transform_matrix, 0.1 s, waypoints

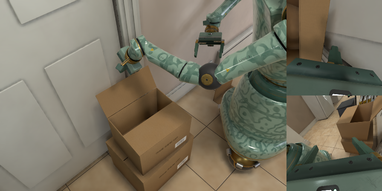R 323 -132 581, 20 91 -35, 95 -27 -17, 110. L 736 20 628, 49 -28 -83, 54 -65 54, 0. Camera 546 808 1359, 9 -65 -75, -100 -5 -7
right matrix: 0.252 0.947 0.201 0.323 0.301 -0.274 0.913 -0.132 0.920 -0.169 -0.354 0.581; gripper: 0.110
left matrix: 0.687 0.537 0.490 0.736 0.707 -0.650 -0.280 0.020 0.168 0.539 -0.826 0.628; gripper: 0.000

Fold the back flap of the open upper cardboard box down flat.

right matrix: 0.248 0.947 0.204 0.323 0.305 -0.276 0.911 -0.132 0.920 -0.164 -0.357 0.581
left matrix: 0.680 0.545 0.489 0.743 0.712 -0.649 -0.267 0.013 0.172 0.530 -0.830 0.591
